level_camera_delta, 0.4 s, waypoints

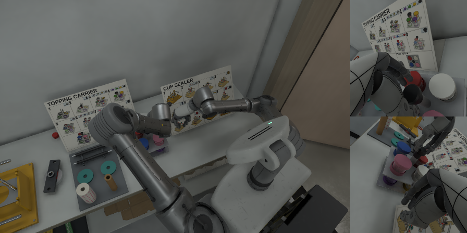R 26 1091 734, 0 100 0, -100 0 -9, 11, tips 16 37 134, 26 64 135, 7 64 135, -11 44 71. L -155 1039 680, 2 100 1, 92 -2 -39, 50, tips 13 -17 134, 26 -84 136, 6 -84 135, -11 -44 71. Base. Camera 1203, -1 81 59, 100 1 0

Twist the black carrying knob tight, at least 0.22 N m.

R501500500500500500501t500499500r500500500 L503500500499428502489t501495500i500506499m500506500r500500500
